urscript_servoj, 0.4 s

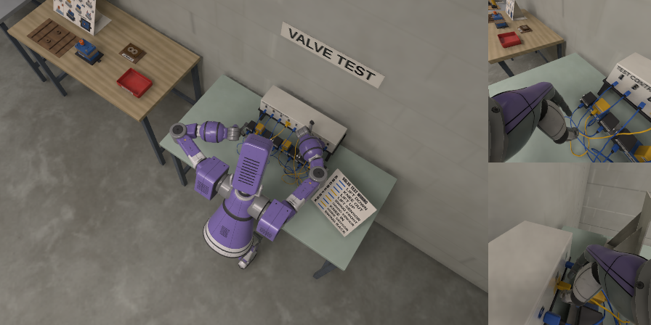R joints 104 15 -98 65 56 -92 153, 646 -129 196, 42 13 -90, -1 -99 -14, 15, tips 15 26 124, 15 68 125, 7 44 74, -10 40 66. L joints 90 76 -69 140 60 -91 146, 410 249 266, 36 -45 -82, -32 -88 34, 14, tips 15 -26 124, 15 -67 126, 7 -43 74, -10 -40 66. Torso joints 495. Base. Camera -477 -307 2198, 35 21 -91, 57 -82 2
servoj([1.8207, 0.2666, -1.7124, 1.1343, 0.9858, -1.6073, 2.6620]) # right
rq_move(216) # right
set_thumb([0.015, 0.026, 0.124]) # right
set_index([0.015, 0.068, 0.125]) # right
set_middle([0.007, 0.044, 0.074]) # right
set_ring([-0.010, 0.040, 0.066]) # right
servoj([1.5713, 1.3318, -1.2130, 2.4508, 1.0387, -1.5921, 2.5472]) # left
rq_move(218) # left
set_thumb([0.015, -0.026, 0.124]) # left
set_index([0.015, -0.067, 0.126]) # left
set_middle([0.007, -0.043, 0.074]) # left
set_ring([-0.010, -0.040, 0.066]) # left
set_torso([0.495])
set_base([0.000, 0.000, 0.0000])

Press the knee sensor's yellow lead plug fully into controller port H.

servoj([1.7946, 0.2535, -1.7161, 1.1111, 0.9687, -1.5870, 2.6683]) # right
rq_move(215) # right
set_thumb([0.015, 0.026, 0.125]) # right
set_ring([-0.010, -0.041, 0.065]) # left
